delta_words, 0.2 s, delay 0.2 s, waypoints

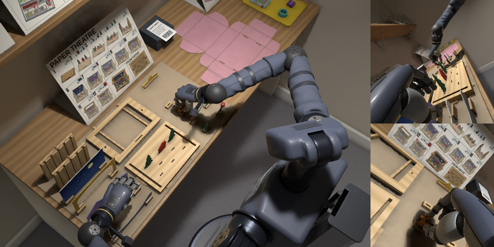R 72 1311 869, -9 99 5, -80 -10 59, 5, tips 15 32 124, 15 62 126, 6 43 74, -10 40 66, -21 39 59. L -98 1247 475, 24 84 48, -36 54 -76, 31, tips 15 -24 124, 21 -70 126, 4 -70 126, -12 -71 122, -27 -72 109. Base. Camera 2194, 6 85 52, 100 -7 0

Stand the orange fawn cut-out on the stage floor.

R down 12 tipaway 0 open 1t500500500i500500500m501500499r500500500l500500500 L away 1 open 1t500501500i500500500m500500500l500500500 B500500500
